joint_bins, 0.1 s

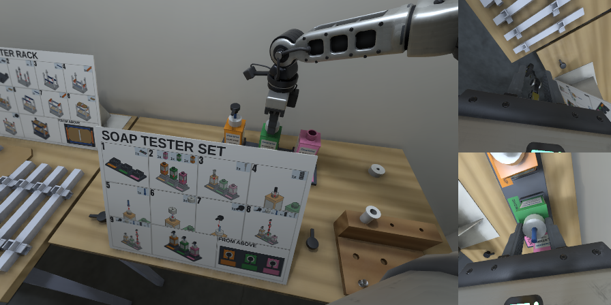R joints 102 43 -122 83 -77 68 160, 507 -275 145, 0 0 -100, 82 -58 0, 38. L joints 103 69 -99 96 -85 93 -133, 438 381 253, 0 0 -100, 35 -94 0, 32. Torso joints 486. Base. Head -17 49. Camera 115 -23 536, 63 -20 -75, -30 -96 0

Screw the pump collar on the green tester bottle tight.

128 128 128 128 128 128 128 123 128 128 128 128 128 128 128 73 128 128 128 128 128 128
